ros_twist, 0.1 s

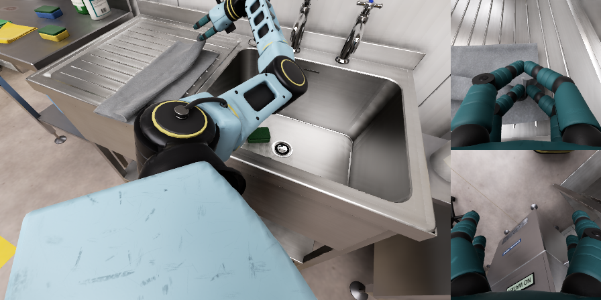R 418 -242 1033, 0 0 -100, 0 100 0, 112, tips 19 -66 131, 19 66 131, -19 66 131, -19 -66 131. L 253 793 992, -55 61 -57, 74 67 0, 0, tips 19 3 131, 19 -7 132, -19 -9 133, -19 8 132. Camera 78 70 1302, 20 56 -80, 94 -34 0

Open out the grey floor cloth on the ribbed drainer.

right_twist: {linear: {x: 0.000, y: 0.000, z: 0.000}, angular: {x: 0.00, y: 0.00, z: 0.00}}
right_gripper: {position: 0.112}
right_thumb: {thumb_x: 0.000, thumb_y: 0.000, thumb_z: 0.000}
right_index: {index_x: 0.000, index_y: 0.000, index_z: 0.000}
right_middle: {middle_x: 0.000, middle_y: 0.000, middle_z: 0.000}
right_ring: {ring_x: 0.000, ring_y: 0.000, ring_z: 0.000}
left_twist: {linear: {x: 0.021, y: -0.008, z: -0.064}, angular: {x: -0.02, y: -0.01, z: 0.04}}
left_gripper: {position: 0.000}
left_thumb: {thumb_x: 0.000, thumb_y: 0.000, thumb_z: 0.000}
left_index: {index_x: 0.000, index_y: 0.000, index_z: 0.000}
left_middle: {middle_x: 0.000, middle_y: 0.000, middle_z: 0.000}
left_ring: {ring_x: 0.000, ring_y: 0.000, ring_z: 0.000}
